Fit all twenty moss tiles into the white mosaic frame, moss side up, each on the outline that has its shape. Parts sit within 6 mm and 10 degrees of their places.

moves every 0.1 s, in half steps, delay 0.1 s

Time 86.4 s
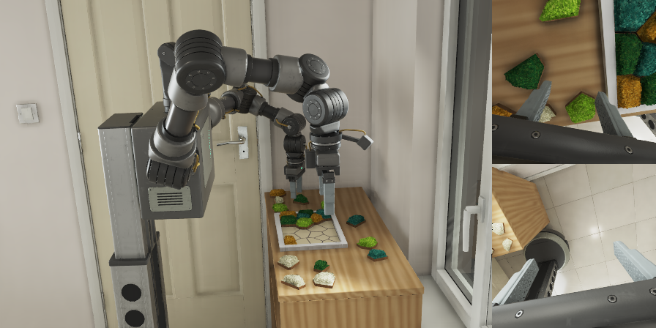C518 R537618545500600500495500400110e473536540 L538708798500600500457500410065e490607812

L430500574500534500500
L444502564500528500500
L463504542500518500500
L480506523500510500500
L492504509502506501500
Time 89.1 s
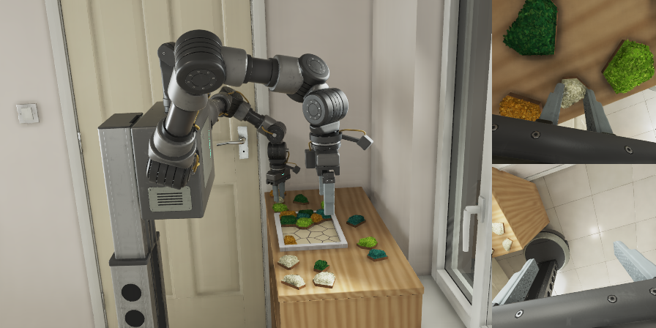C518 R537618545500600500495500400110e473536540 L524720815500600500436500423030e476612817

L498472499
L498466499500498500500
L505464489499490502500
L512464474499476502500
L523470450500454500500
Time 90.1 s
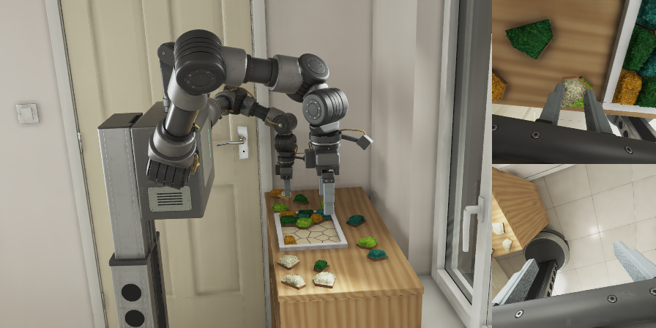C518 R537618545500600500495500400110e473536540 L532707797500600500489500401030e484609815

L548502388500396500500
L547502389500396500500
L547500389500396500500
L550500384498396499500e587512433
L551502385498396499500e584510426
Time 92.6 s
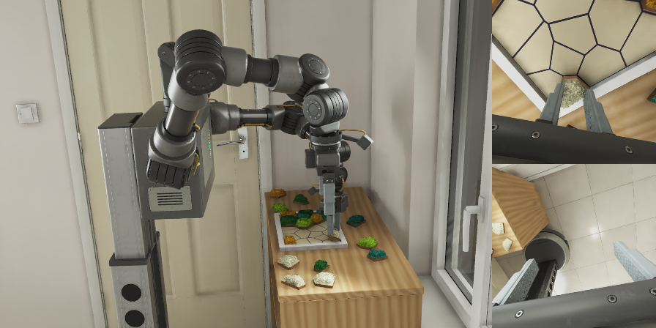C518 R537618545500600500495500400110e473536540 L567716720500600500571500571030e537619764

L502508501
L502504501501500498500
hold
hold
L500500500500500500515
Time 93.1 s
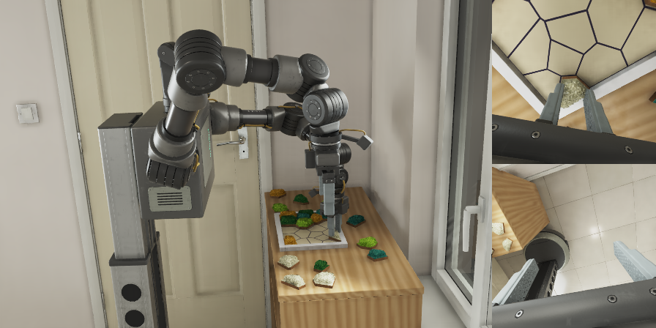C518 R537618545500600500495500400110e473536540 L568718720500600500571500570030e537620763

L500500500500500500508
hold
hold
hold
hold
L500496500
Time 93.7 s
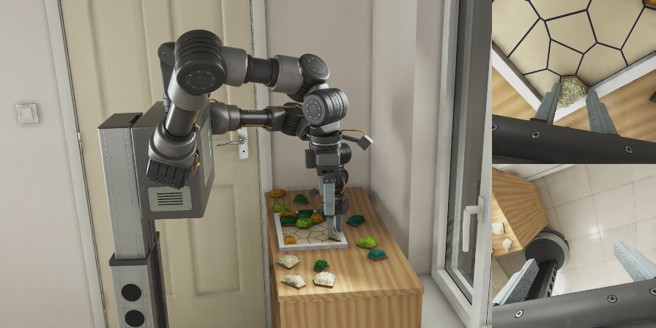C518 R537618545500600500495500400110e473536540 L568718720500600500571500570038e537620763

L502488501
L502478501
L500470500
L499464504500496500500
L501460517500492500500
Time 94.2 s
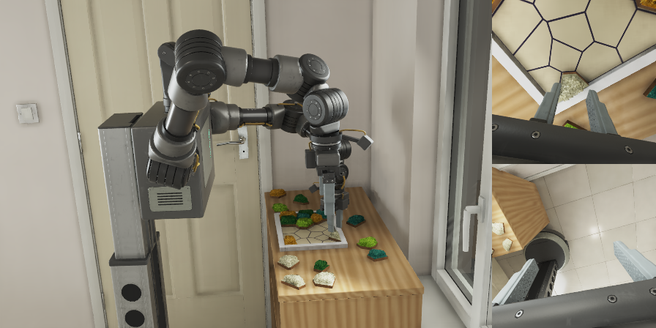C518 R537618545500600500495500400110e473536540 L568713720500600500571500571038e537618764

L502468540500482500500
L504482567500470500500
L503496590500460500500e470494557
L503504608500452500500e460498565
L503504615500448500500e455498564
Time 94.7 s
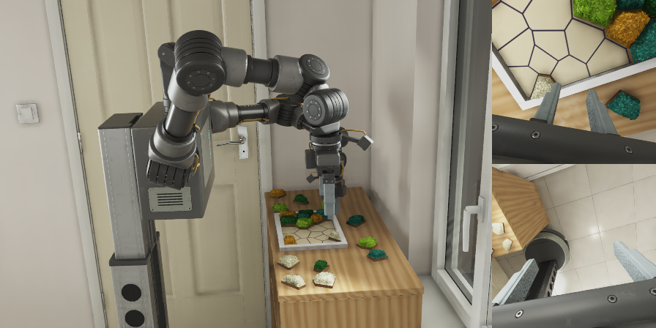C518 R537618545500600500495500400110e473536540 L569707733500600500554500584038e532614774

L502498621500446500500e451496564
L501496623500446500500e455500557
L499496621500446500500e454498551
L501498618500446500500e465496539
L508498615500446500500e472500527
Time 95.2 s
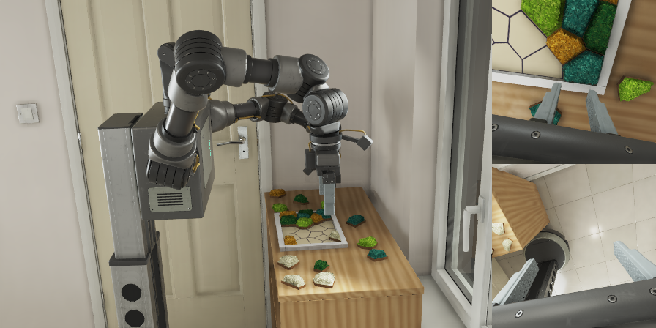C518 R537618545500600500495500400110e473536540 L569707768500600500503500600038e520614790

L508500608500450500500
L506502597502456501500
L503502579503466499500
L501506553501476498500
L498506528501488498500
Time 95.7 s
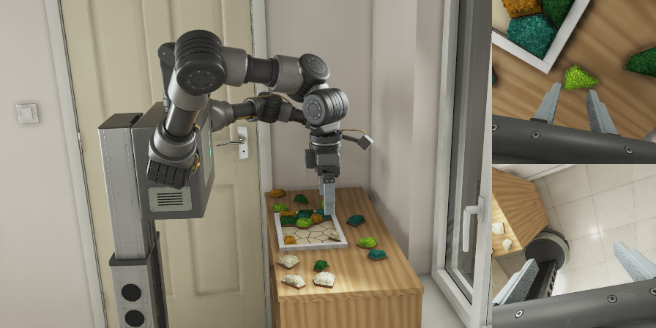C518 R537618545500600500495500400110e473536540 L571708794500600500463500593038e515615795

L500502512
hold
L501498498500500500500
hold
L500502500500500500528
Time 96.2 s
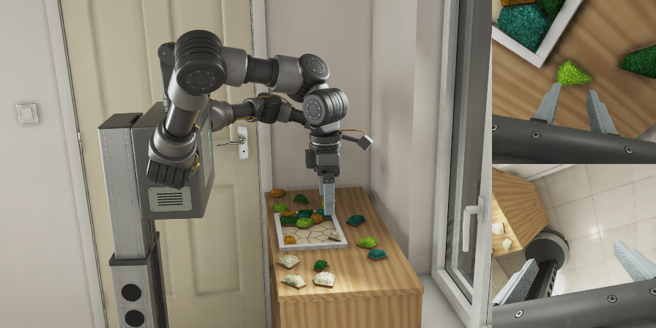C518 R537618545500600500495500400110e473536540 L571708796500600500460500592038e515615795

L500506500
L500512500
L500516500
L501524498
L501530498
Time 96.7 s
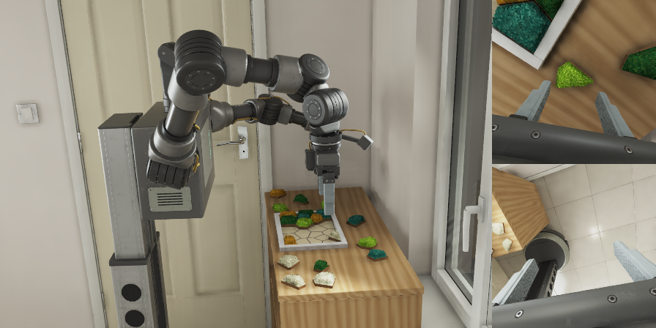C518 R537618545500600500495500400110e473536540 L571711796500600500460500592066e515617795

L501532498
L500530500
L497526501
L497518501
L497510501
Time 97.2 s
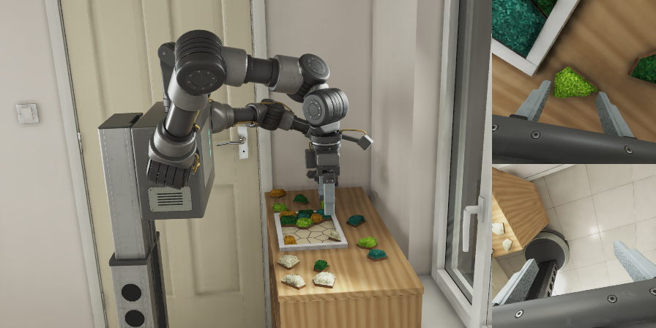C518 R537618545500600500495500400110e473536540 L571719796500600500460500592066e516621793

L500504500
hold
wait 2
L498498499500500500472
hold
L500500500
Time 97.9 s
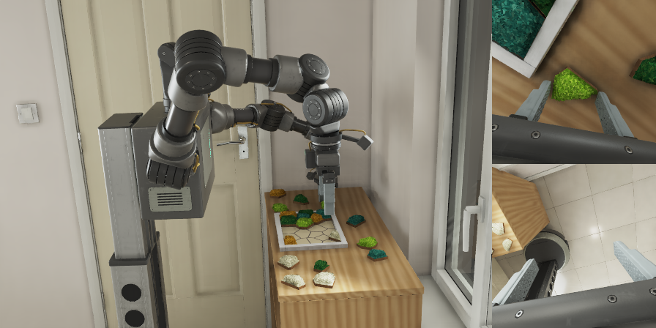C518 R537618545500600500495500400110e473536540 L571720796500600500460500592066e516622793

hold
hold
hold
L500496500
L500488500
L499478502
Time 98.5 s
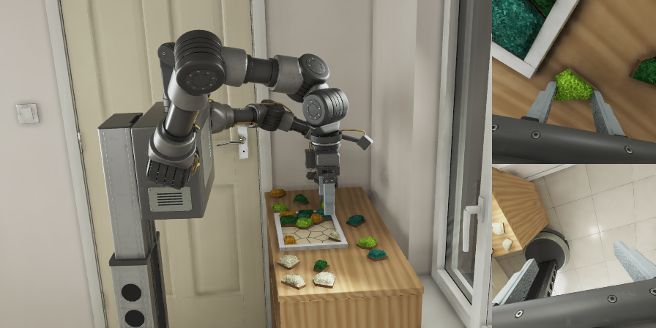C518 R537618545500600500495500400110e473536540 L571720796500600500460500592050e516622793

L499470502
L498464492500504500500e499474509
L497462479502514501500
L497466457500530500500
L498474434499550502500
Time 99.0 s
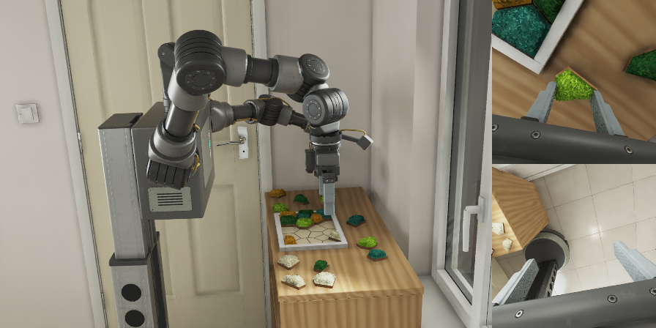C518 R537618545500600500495500400110e473536540 L571712795500600500462500593050e515617795

L496482411499568502500
L495492394500580500500
L492498385500586500500e526486474
L488500380499588502500
L485502380499588502500
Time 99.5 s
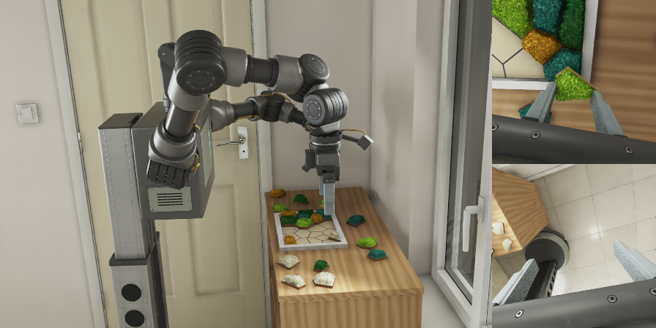C518 R537618545500600500495500400110e473536540 L569707770500600500526499596050e519613792

L485504385500588500500
L485504387500588500500
L488502387499588502500e545492439
L491498386499588502500e545490432
L491494386500590500500e544486426
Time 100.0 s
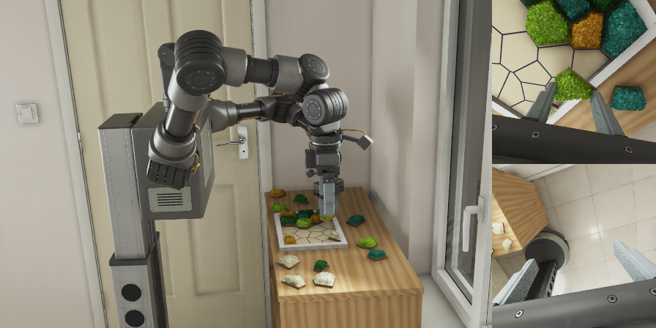C518 R537618545500600500495500400110e473536540 L566708742500600501585500553050e529611779

L490494395500582500500
L488500409500574500500
L488510430497558501500
L491522451497540501500
L495522475500520500500
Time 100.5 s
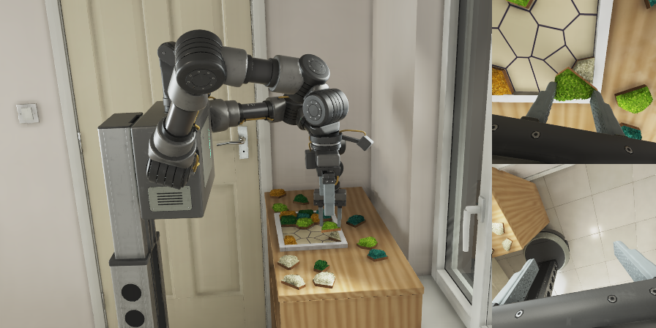C518 R537619544500600500495500400110e473536540 L563708715500600500598500480050e539610761

L498510492500508500500
L499502497
hold
hold
L501502503
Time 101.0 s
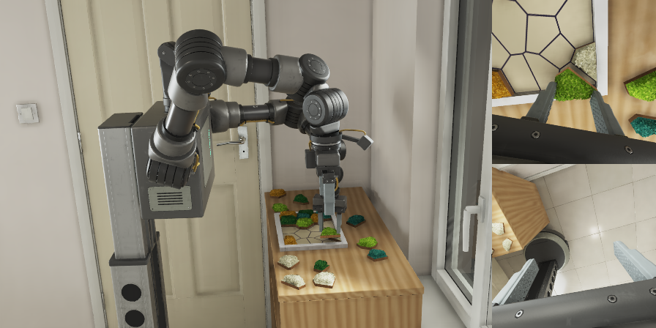C518 R537618545500600500495500400110e473536540 L562711710500600500594500467050e540612758

L501508503
L499514502
L498518499
L498520499
L500518500
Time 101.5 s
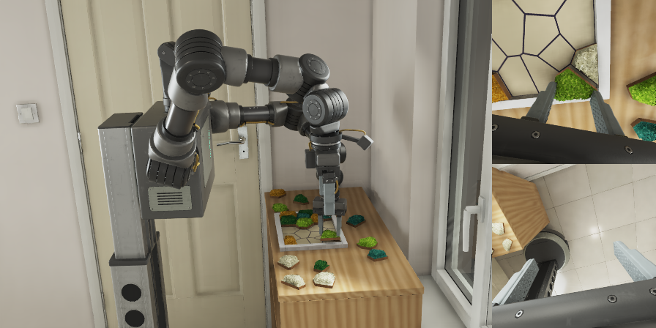C518 R537618545500600500495500400110e473536540 L562714710499600500594500467050e540614757

L503514499501498498500
L504512498
L504510498
L501506498
L500502500
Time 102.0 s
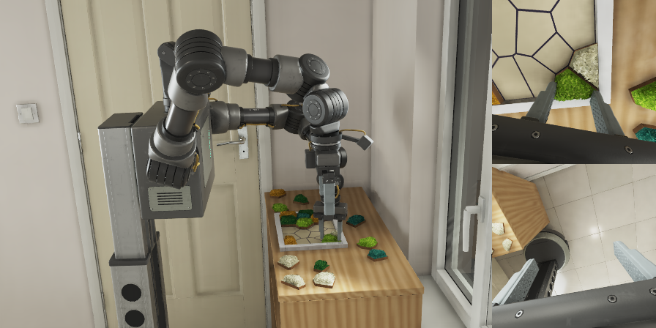C518 R537618545500600500495500400110e473536540 L563718710500600500595500468050e540617756

hold
L500502500
hold
L500502500500500500514
L500502500500500500507
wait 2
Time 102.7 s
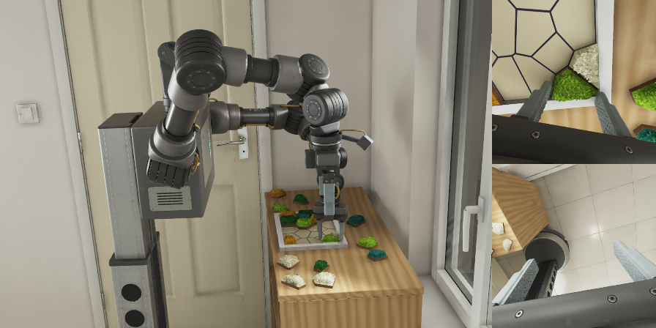C518 R537618545500600500495500400110e473536540 L563718709500600500595500468059e540617756

L500498500
L500490500
L500480500
L500472500e501476503
L498468499500502500500e502472501
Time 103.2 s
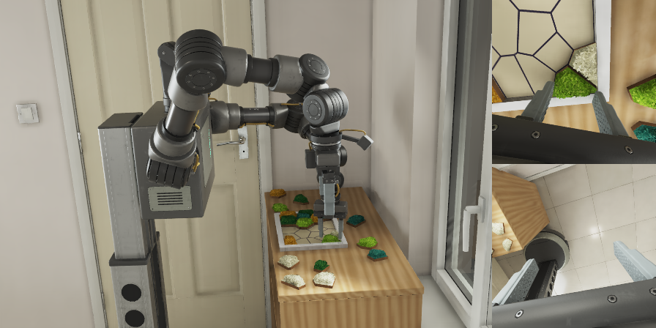C518 R537618545500600500495500400110e473536540 L563716709500600500595500468057e540616756

L497464491500510500500
L492464480500522500500
L489470462500542500500
L486484445500562500500
L481496430500576500500
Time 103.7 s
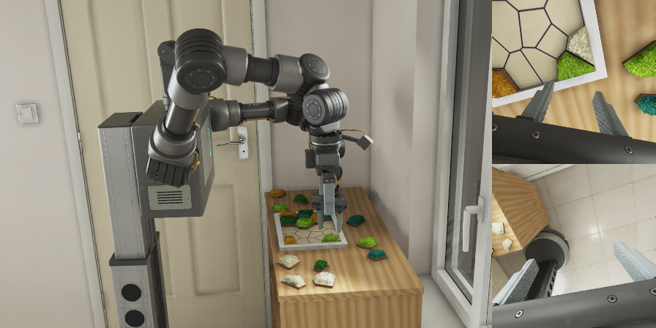C518 R537618545500600500495500400110e474535539 L561707704500600500585500447057e541609754

L478500421500586500500e516488429
L478498416500592500500e516484422
L481496416500592500500e512484419
L480496417500592500500e507484416
L477498418500590500500e503488416
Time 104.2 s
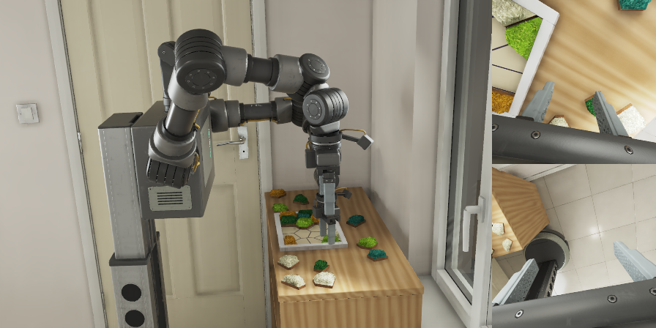C518 R537618545500600500495500400110e473536540 L556707684500600500527500404057e545605735

L478498424500582500500e500488423
L482500436500570500500e499490437
L486504455499552502500e495498449
L492508473499530502500
L496506488500514500500
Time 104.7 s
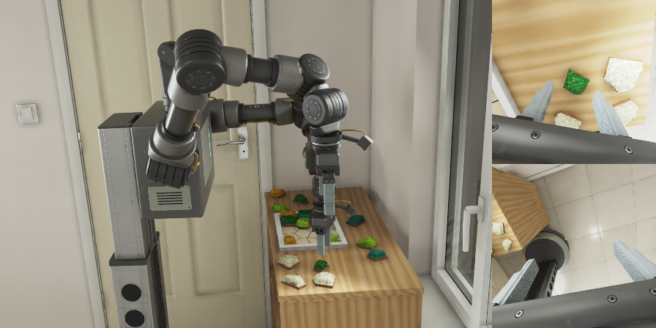C518 R537618544500600500495500400110e473536540 L551707666500600500457500410057e545603716

hold
hold
hold
L498508499498500499493
L498518499
L499530502500500500500
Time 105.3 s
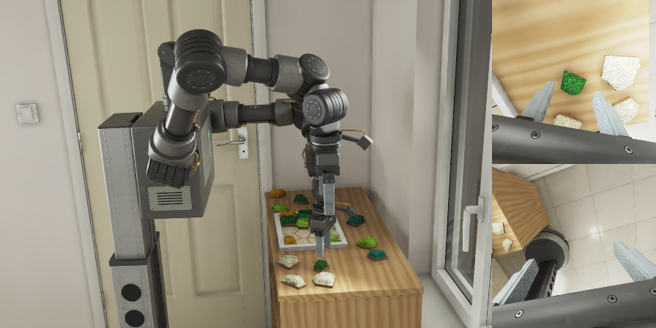C518 R537618545500600500495500400110e473536540 L551708664500600500454500411057e545603714

L499536502500500500504
L500538500
L500534500
L498526499
L498516499
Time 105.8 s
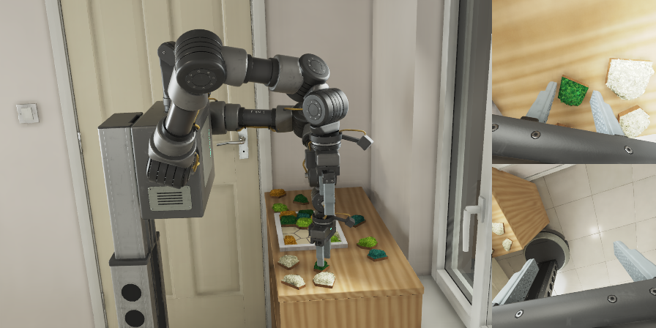C518 R537618545500600500495500400110e473536540 L551717665500600500454500411050e545611713

L497508501
hold
L500500500
hold
L500500500500500500472
hold
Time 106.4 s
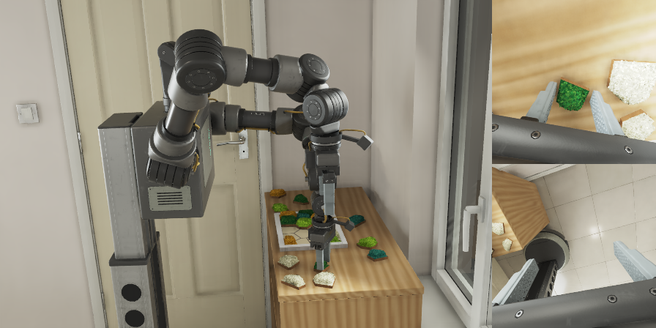C518 R537618545500600500495500400110e473536540 L550720664500600500454500411050e545612713

hold
hold
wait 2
L500498500
L499490502
L499482502
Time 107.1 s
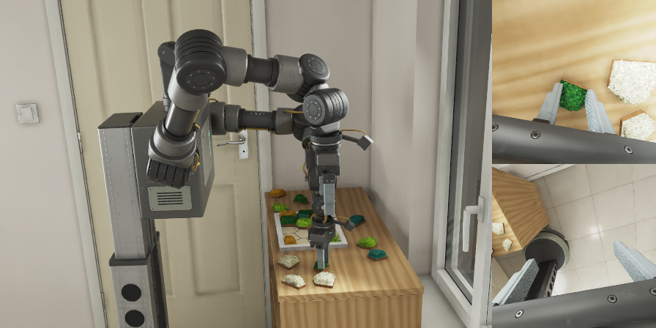C518 R537618545500600500495500400110e473536540 L550720664500600500454500411034e545612713

L499474502
L501468503
L502464508502490501500
L503462517500478500500
L504468531500458500500
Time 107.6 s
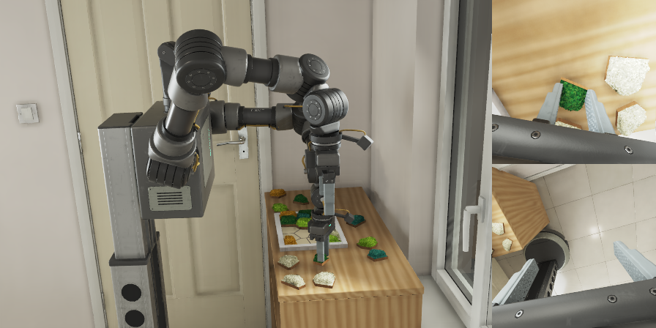C518 R537618545500600500495500400110e473536540 L550712665500600500456500410034e545607715

Re500502500 L504478548500436500500e502488552
L505490561499420502500
L506498567499410502500
L504500570500406500500
L505498573502404501500
